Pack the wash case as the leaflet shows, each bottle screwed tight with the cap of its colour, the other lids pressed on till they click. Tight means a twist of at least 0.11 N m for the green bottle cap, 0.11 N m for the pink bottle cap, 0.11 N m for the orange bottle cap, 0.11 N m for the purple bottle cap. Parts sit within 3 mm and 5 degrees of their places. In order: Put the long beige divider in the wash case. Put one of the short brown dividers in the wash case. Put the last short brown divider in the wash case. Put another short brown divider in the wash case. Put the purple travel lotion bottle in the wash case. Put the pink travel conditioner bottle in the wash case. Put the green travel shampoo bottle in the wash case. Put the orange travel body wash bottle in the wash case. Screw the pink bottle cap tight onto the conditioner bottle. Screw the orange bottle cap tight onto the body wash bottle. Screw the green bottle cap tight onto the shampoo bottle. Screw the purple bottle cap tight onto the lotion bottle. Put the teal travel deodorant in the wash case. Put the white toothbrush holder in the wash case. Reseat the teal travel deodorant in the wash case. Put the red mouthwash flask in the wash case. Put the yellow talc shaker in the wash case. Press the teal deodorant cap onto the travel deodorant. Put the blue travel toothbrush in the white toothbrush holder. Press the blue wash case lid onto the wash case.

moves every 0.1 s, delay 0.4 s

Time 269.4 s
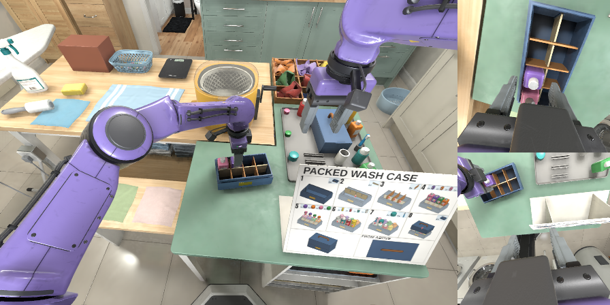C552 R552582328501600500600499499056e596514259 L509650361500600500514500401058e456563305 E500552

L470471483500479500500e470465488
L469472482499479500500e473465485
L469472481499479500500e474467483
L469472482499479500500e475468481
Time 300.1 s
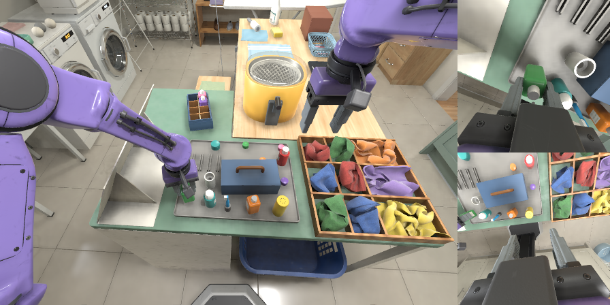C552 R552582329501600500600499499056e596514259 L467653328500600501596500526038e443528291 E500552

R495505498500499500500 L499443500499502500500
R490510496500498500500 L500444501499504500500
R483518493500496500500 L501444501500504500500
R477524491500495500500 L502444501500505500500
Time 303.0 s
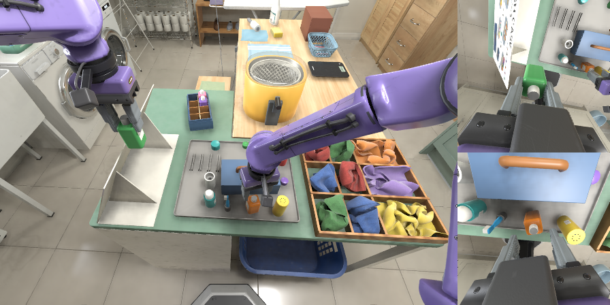C552 R522645320501600500597499523056e570528291 L446582330500600500600500500038e413509255 E500552

R500524499
R500524499e493514510
R500521500
R500516500
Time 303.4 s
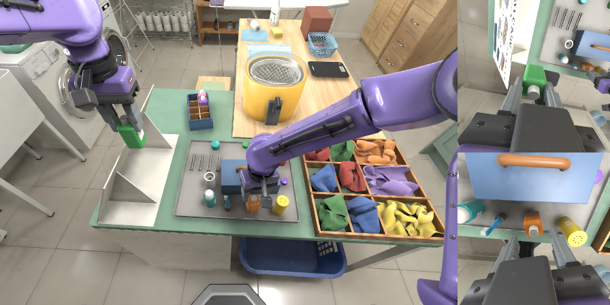C552 R522648320501600500597499523056e569529292 L446582330500600500600500500038e413509255 E500552

R500510499
hold
hold
hold
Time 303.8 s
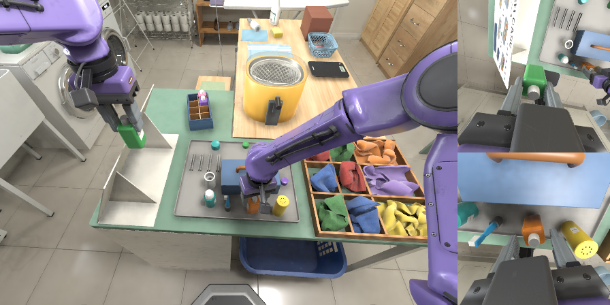C552 R522656320501600499597499524056e566534295 L446582330500600500600500500038e413509255 E500552

hold
R500500500500500500460
R500500500500500500460
R500500500500500500460
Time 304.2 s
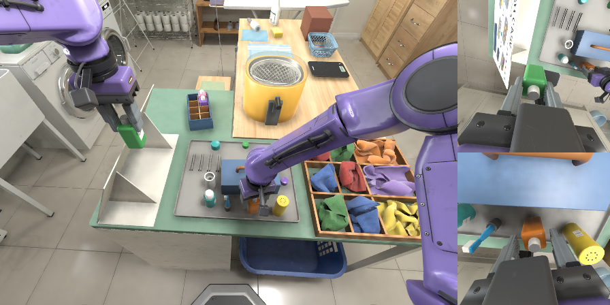C552 R522659320501600500597500524056e564536296 L446582330500600500600500500038e413509255 E500552

R500500500500500500490
R500500500500500500490
R500500500500500500490
hold
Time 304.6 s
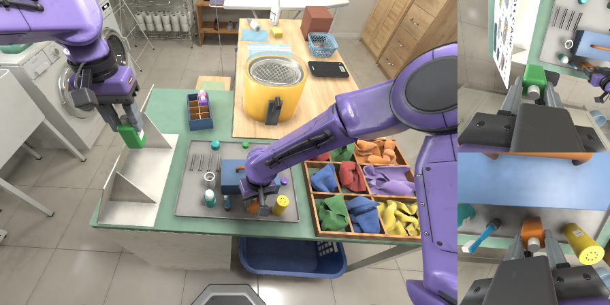C552 R522659320501600499597500524038e564536296 L446582330500600500600500500038e413509255 E500552

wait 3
R500492500
R500483501
R500470501
R500461501
R500452501e522477481
R501448501e524477479
R502445501e524478477
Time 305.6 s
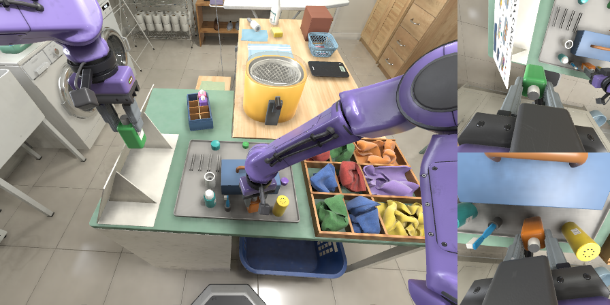C552 R522656320501600500597499524038e565534295 L446583330500600500600500500038e413509255 E500552

R504444501500500500500e523479475
R506444501500502500500e522480473
R508444501500504500500e521482473
R510445502500506500500
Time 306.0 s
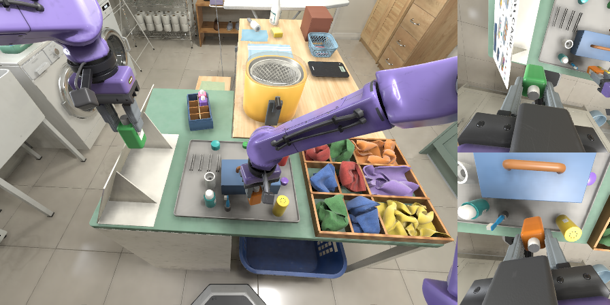C552 R523640321500600500597500524038e572527289 L446583330500600500600500500038e413509255 E500552

R511444503500506500500
R512445503500506500500
R514446504499506500500
R518450505499506500500e515492477
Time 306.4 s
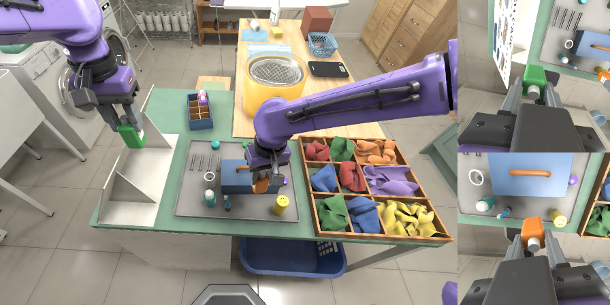C552 R525620321500600500598500521038e579519280 L446582330500600500600500500038e413509255 E500552

R524454508499507500500e517495480
R532461511500507500500e519498482
R539466513500507499500e519500484
R542473514500507499500
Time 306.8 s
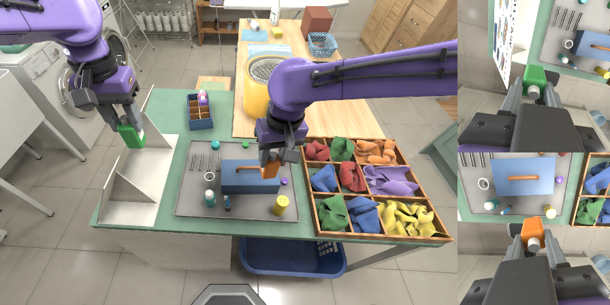C552 R529602322500600500599500514038e585514270 L446583330500600500600500500038e413509255 E500552

R540477513500506499500
R533482512500505500500
R525487509500504500500
R515492506
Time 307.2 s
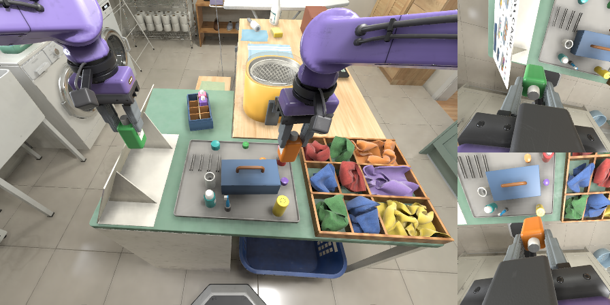C552 R540589326500600500600500506038e591513264 L446583330500600500600500500038e413509255 E500552

hold
hold
hold
hold
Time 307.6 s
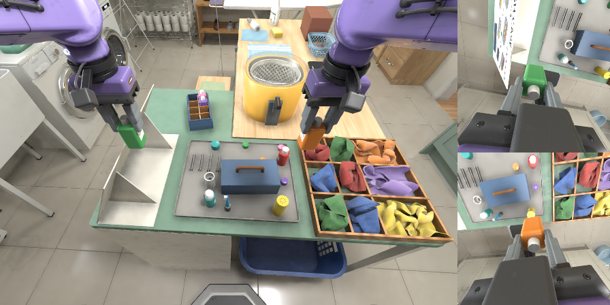C552 R550583329500600500600500501038e596514260 L446583330500600500600500500038e413509255 E500552

R500500499 B500500503
B500500509
B500500517
B500500523
R498499500 L498500499 B500500529
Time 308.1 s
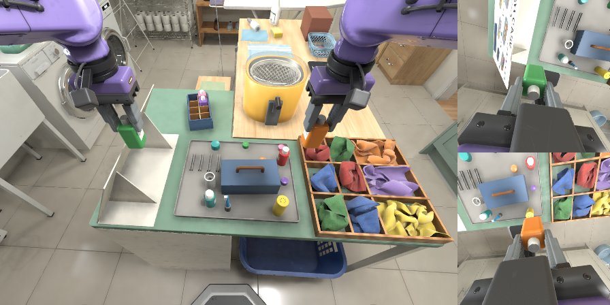C552 R552582330500600500600500500038e596514260 L446583330500600500600500500038e413509255 E500552

B500500536
B500500542
B500500547
B500500553
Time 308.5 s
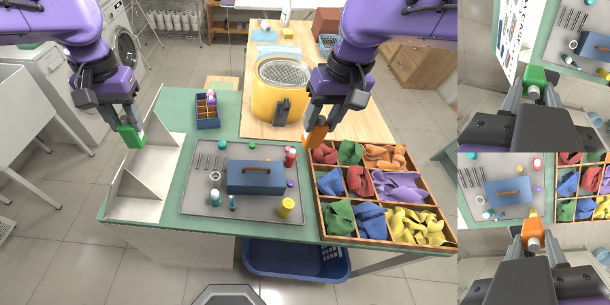C552 R552582330500600500600500500038e597514259 L446583330500600500600500500038e413509256 E500552

R499500500 B500500558
L499499499 B500500563
B500500567
B500500572
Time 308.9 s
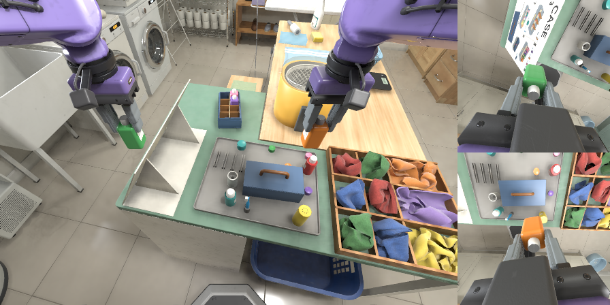C552 R551582330500600500600500500038e597514258 L446583330500600500600500500038e413509257 E500552

B500500575
B500500578
B500500581
B500500584
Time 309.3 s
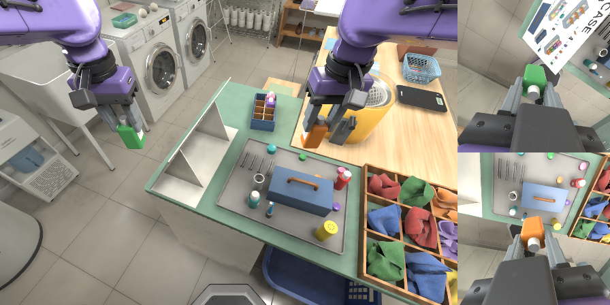C552 R551582330500600500600500500038e597514257 L446583330500600500600500500038e414509257 E500552

B500500585
R499499500 B500500586
B500500587
B500500588
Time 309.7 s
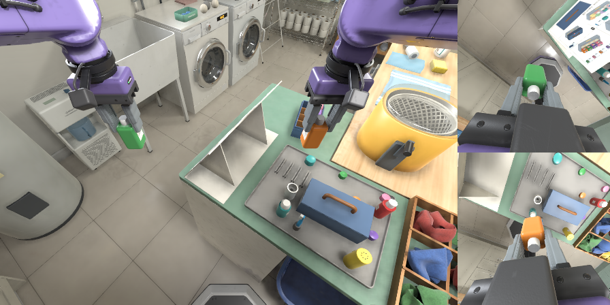C552 R551582330500600500600500500038e597514257 L446583329500600500600500500038e414509257 E500552

R500499499 B500500587
B500500586
B500500585
B500500584
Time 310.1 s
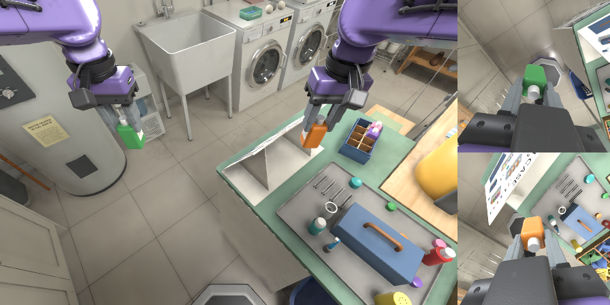C552 R551582330500600500600500500038e597514257 L446583329500600500600500500038e414509257 E500552

B500500581
B500500578
B500500574
B500500570
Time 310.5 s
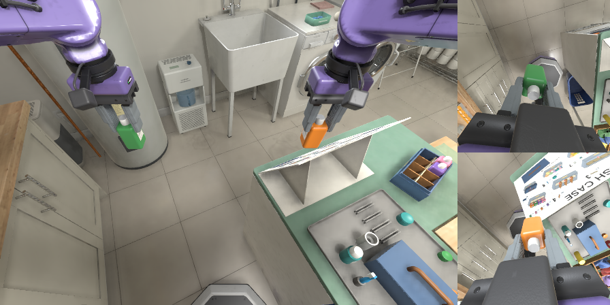C552 R551582330500600500600500500038e597514257 L446583329500600500600500500038e414509257 E500552

B500500566
B500500562
R501500499 B500500557
B500500551
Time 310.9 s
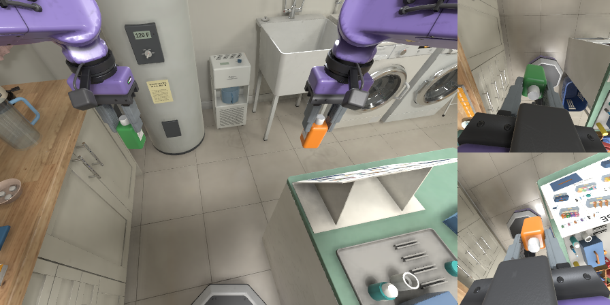C552 R551582330500600500600500500038e597514258 L446583329500600500600500500038e414509257 E500552

B500500546
B500500540
R501499499 B500500534
L501500500 B500500527
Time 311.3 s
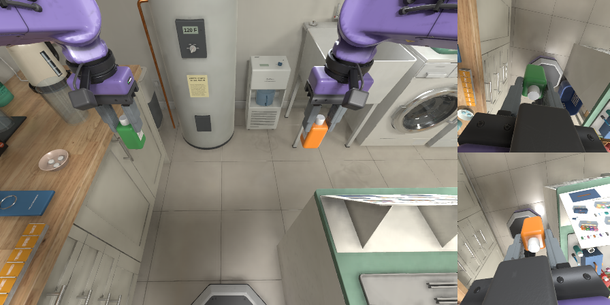C552 R551582330500600500600500500038e597514258 L446583330500600500600500500038e413509256 E500552

B500500521
B500500514
R502500500 L502499500 B500500508
L501499500 B502500502
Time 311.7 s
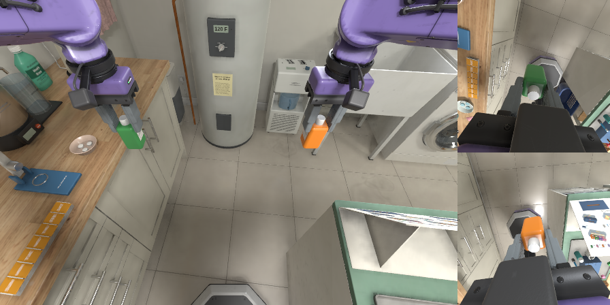C552 R551582330500600500600500500038e597514259 L446583330500600500600500500038e413509256 E500552

L501499500 B507500500
B515500499
B523500499
R499501503 L500501504500500500500 B531500499
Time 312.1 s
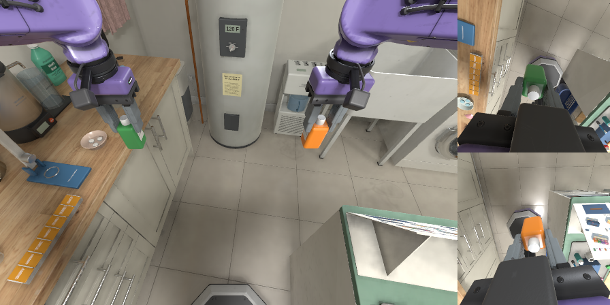C552 R552582330500600500600500500038e596514260 L446583330500600500600500500038e413509255 E500552

B538500500
B545500500
L500500501 B551500500
B557500500
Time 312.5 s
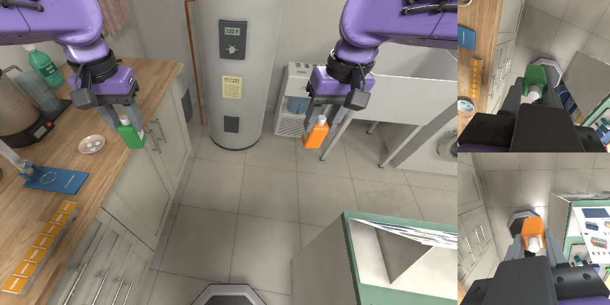C552 R552582330500600500600500500038e596514259 L446582330500600500600500500038e413509254 E500552

R500500502 B561500500
B565500499
B569500499
B572500500
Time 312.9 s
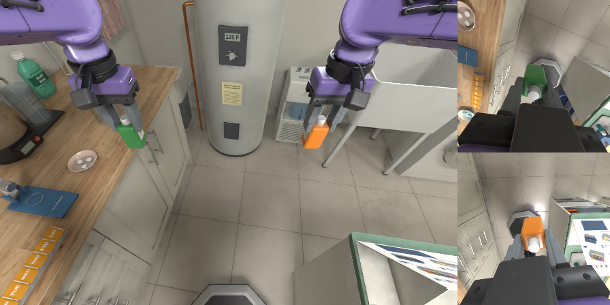C552 R552582330500600500600500500038e596514257 L446582330500600500600500500038e413509252 E500552

B573500500
B573500500
B573500499
B572500499
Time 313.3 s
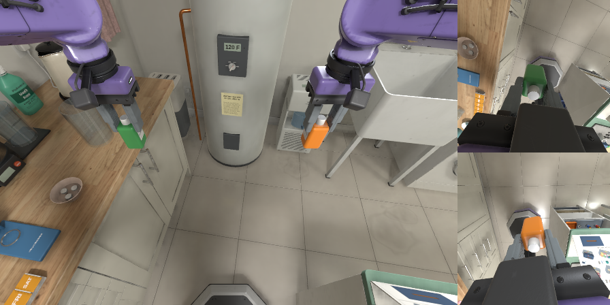C552 R552582330500600500600500500038e596514256 L446582330500600500600500500038e413509251 E500552

B570500500
B566500500
B562500500
B558500500
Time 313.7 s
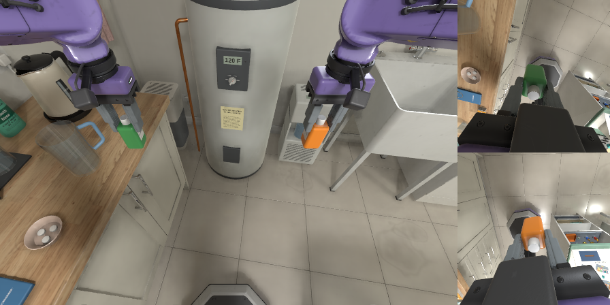C552 R552582330500600500600500500038e596514256 L446583330500600500600500500038e413509251 E500552

B553500500
B547500499
B540500499
B533500500
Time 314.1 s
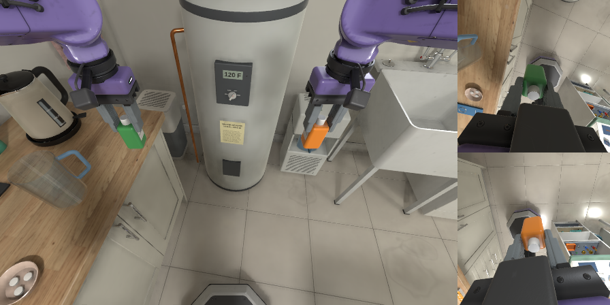C552 R552582330500600500600500500038e596514256 L446583330500600500600500500038e413509251 E500552

B525500500
B517500500
B509500500
B504500499
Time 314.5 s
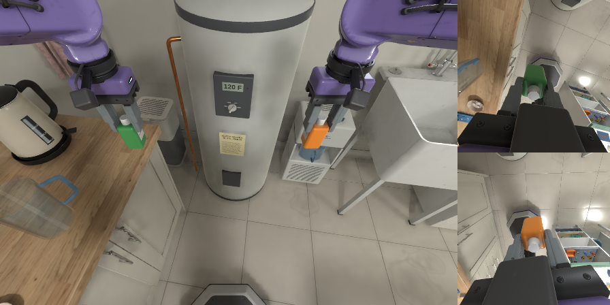C552 R552582329500600500600500500038e596514257 L446583330500600500600500500038e413509252 E500552

B503500495
B505500488
B509500481
B513500475
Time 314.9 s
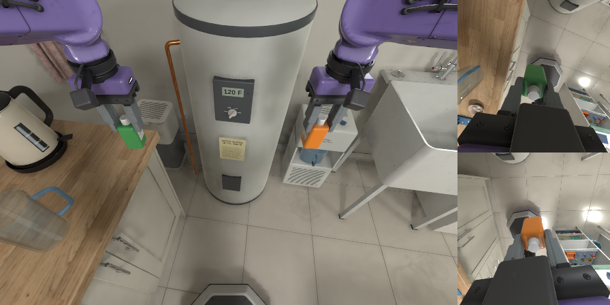C552 R552582330500600500600500500038e596514259 L446583330500600500600500500038e413509254 E500552

R502501502 B516499469
B519499463
B522499458
L502499500 B524499453
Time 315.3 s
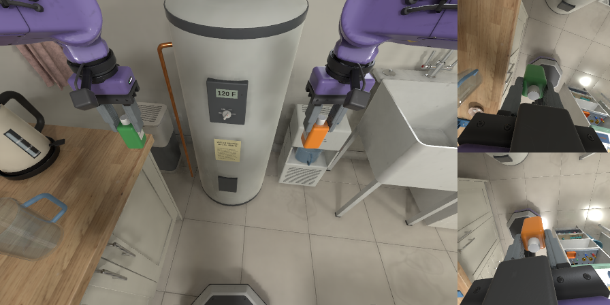C552 R552582330500600500600500500038e596514261 L446582330500600500600500500038e413509254 E500552

B527499447
B530498442
B533498437
B535498434
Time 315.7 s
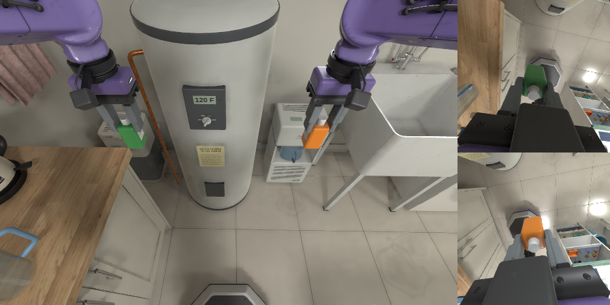C552 R552582330500600500600500500038e596514260 L446582330500600500600500500038e412509252 E500552

R502500500 B536498431
B538497426
B540497422
R501499499500501500500 B542497420
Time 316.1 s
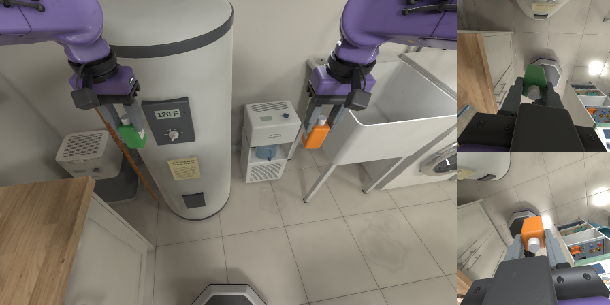C552 R552582330500600500600500500038e596514260 L446582330500600500600500500038e412509251 E500552

R501500500 L502500501 B543496418
B543496416
B544496416
B545496416
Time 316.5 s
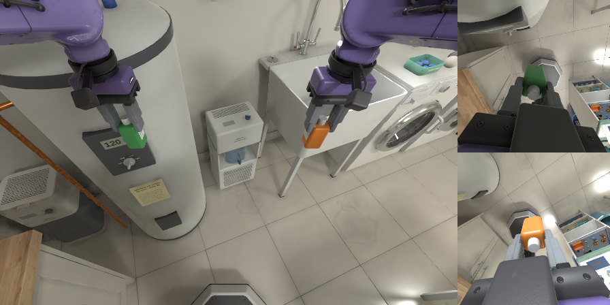C552 R552582330500600500600500500038e596514260 L446582330500600500600500500038e412509251 E500552

B545496414
B545496414
B545496414
B544496415
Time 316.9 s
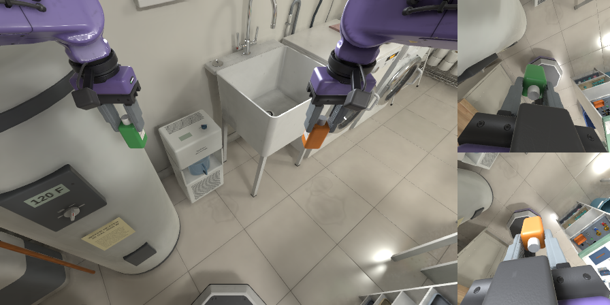C552 R552582329500600500600500499038e595514260 L447583330500600500600500500038e412509250 E500552

B543496417
B542496419
B541496421
B540496424
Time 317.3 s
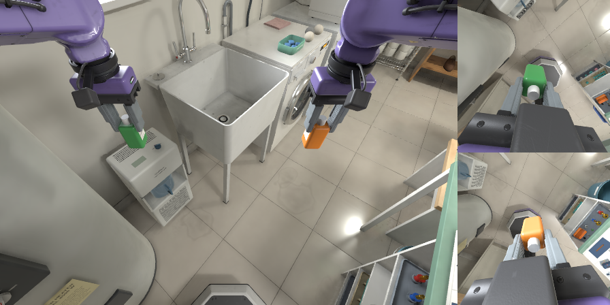C552 R552582329500600500600500499038e595514260 L447583330500600500600500500038e412509250 E500552

B539497428
L500499499 B537497432
B534497434
B532497438
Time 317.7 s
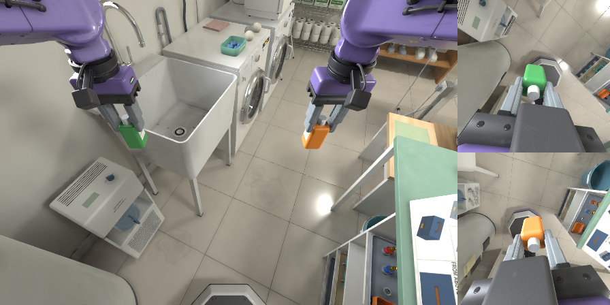C552 R552582329500600500600500499038e595514260 L447583330500600500600500500038e412509250 E500552

B530497445
B527498451
B524498457
R499499499 B521498462
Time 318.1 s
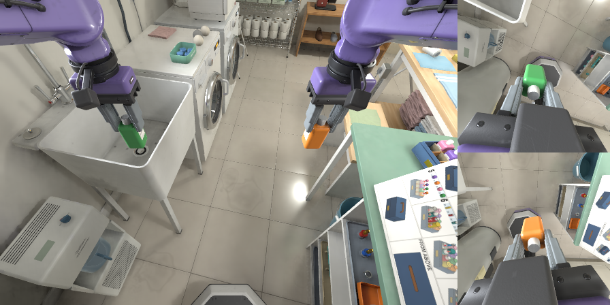C552 R552582329500600500600500499038e596514260 L447583330500600500600500500038e413509251 E500552

L499499498 B519498466
R499499499 L499499498 B516499472
R499499499500499500500 B512499479
B509499484
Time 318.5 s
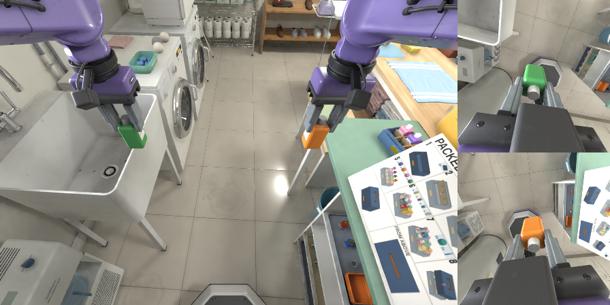C552 R552582329500600500600500499038e596514259 L446583330500600500600500500038e413509252 E500552

L498499498 B506499488
R499499499 B503499493
B503499497
B510499498
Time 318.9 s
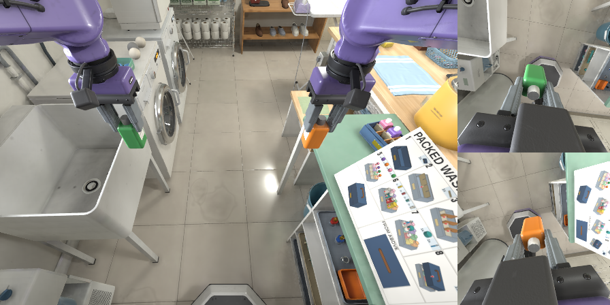C552 R552582329500600500600500500038e596514259 L446583330500600500600500500038e412509254 E500552

B519499499
L501501503 B529499504
B538500508
B546500511
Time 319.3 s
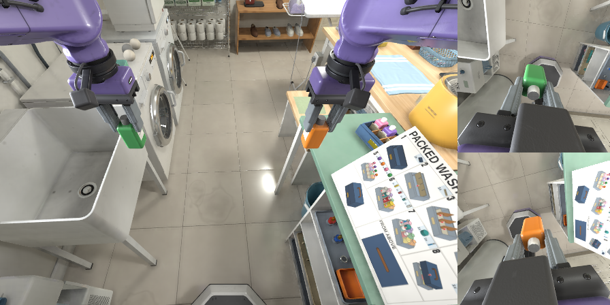C552 R552582330500600500600500500038e596514260 L446582330500600500600500500038e413509255 E500552

B552501511
B558501510
B564501509
B568501507
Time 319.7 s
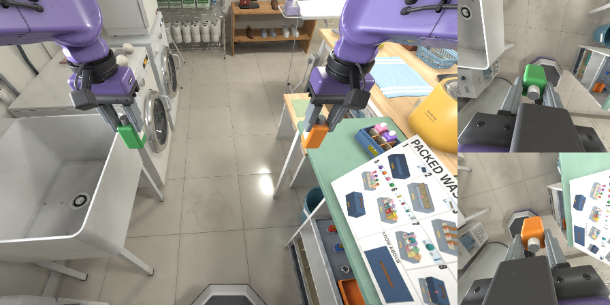C552 R551582330500600500600500500038e596514258 L446582330500600500600500500038e413509253 E500552

B570502507
B571502506
B571502504
B570502502
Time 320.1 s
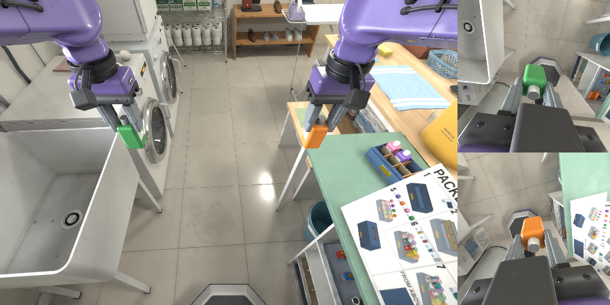C552 R552582330500600500600500500038e596514257 L446582330500600500600500500038e413509252 E500552

B568502502
B564502500
B558502499
B551502497
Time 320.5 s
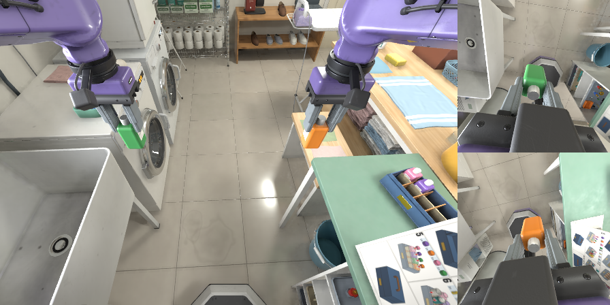C552 R552582330500600500600500500038e596514256 L446583330500600500600500500038e413509251 E500552

B544501497
B537501496
B528501497
B519501498
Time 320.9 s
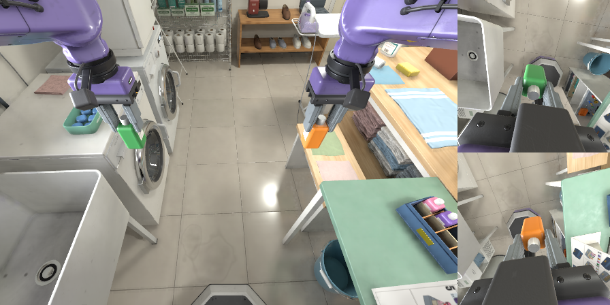C552 R552583329500600499600500500038e596514256 L446583329500600500600500500038e413509251 E500552

B509501498
hold
hold
hold
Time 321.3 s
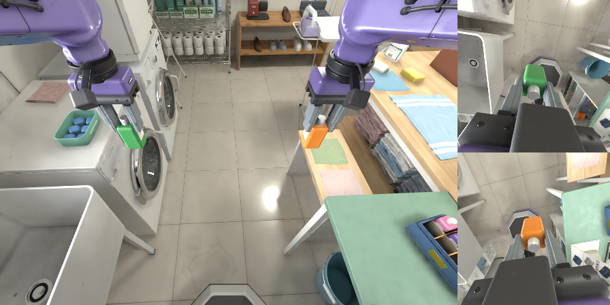C552 R552583330500600499600500500038e596514258 L446583330500600500600500500038e413509253 E500552

hold
hold
hold
hold
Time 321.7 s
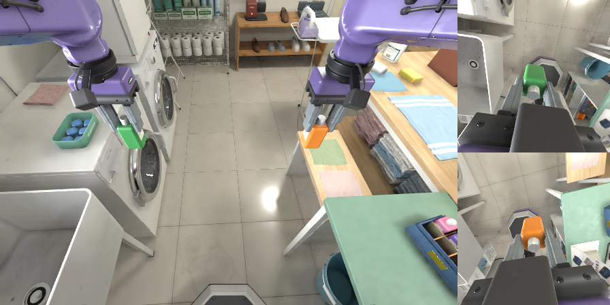C552 R552582330500600500600500500038e596514260 L446582330500600500600500500038e413509255 E500552

hold
B502500500
B512500500
B527500500
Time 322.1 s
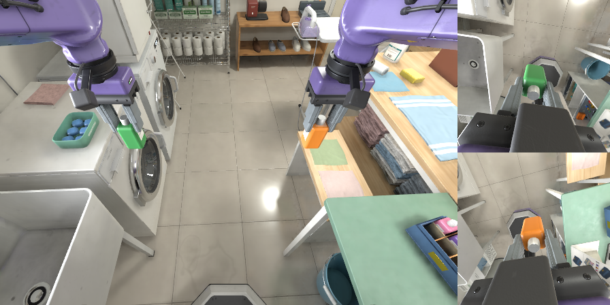C552 R552582330500600500600500500038e596514259 L446583330500600500600500500038e413509254 E500552

B542500497
B551499494
B554499495
B549499497
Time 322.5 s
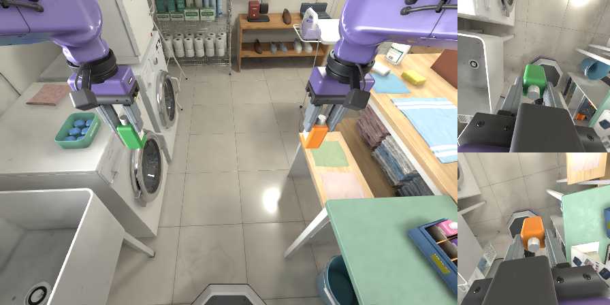C551 R552582330500600501600500500038e596514260 L446582330500600501600500500038e413509256 E500552

B539499499
B523499499
B508499498
B501499495
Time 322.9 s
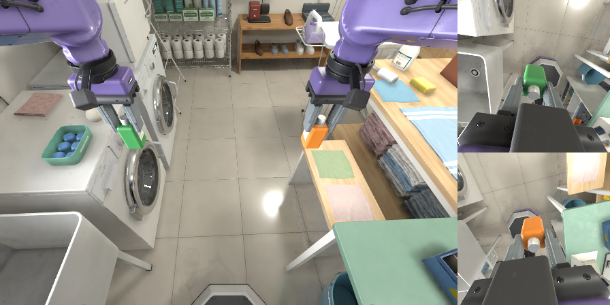C552 R552583329500600499600500500038e596514256 L446583329500600500600500500038e413509250 E500552

B502499490
B504499481
B505499473
L501501504 B507499465
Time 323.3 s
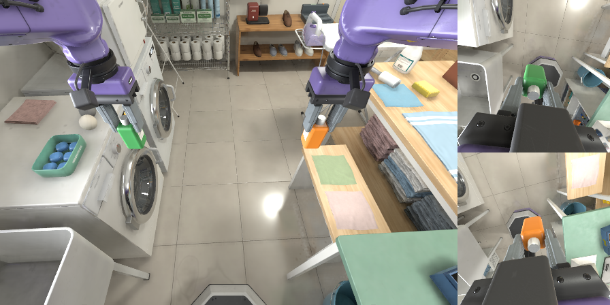C552 R552583330500600499600500500038e596514259 L446583330500600500600500500038e413509254 E500552

R502500500 B509499459
B510499452
B511499446
L501500500 B512499440
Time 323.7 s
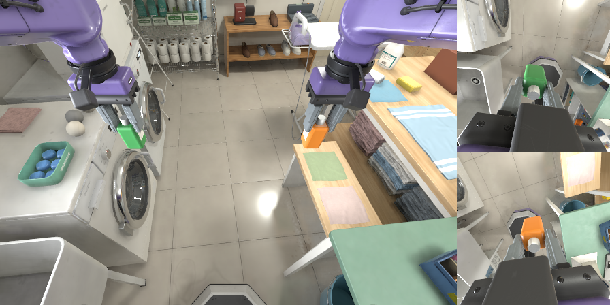C552 R552582330500600500600500500038e596514260 L446583330500600500600500500038e413509253 E500552

B513498435
R501500500 L501500501 B514498431
B515498427
B516498424
